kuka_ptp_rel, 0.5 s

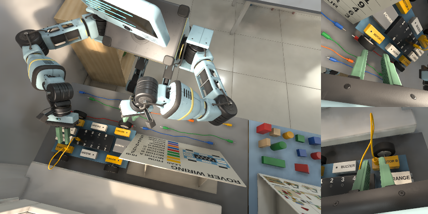R joints 139 40 -91 102 59 -63 58, 701 -147 846, 73 17 -66, 23 -97 0, 19. L joints 138 33 -67 106 96 -93 113, 533 84 906, 23 -30 -92, 57 -73 38, 28. Torso joints 182. Base. Camera 713 252 1565, -38 -9 -92, -34 94 5

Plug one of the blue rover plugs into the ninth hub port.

R: PTP_REL {A1 10.42, A2 2.68, A3 3.03, A4 7.98, A5 13.04, A6 -11.03, A7 0.73}
R: GRIP(64.9)
L: PTP_REL {A1 -4.08, A2 8.64, A3 4.32, A4 2.97, A5 7.19, A6 4.33, A7 12.99}
SET_torso({t1 -1.3})
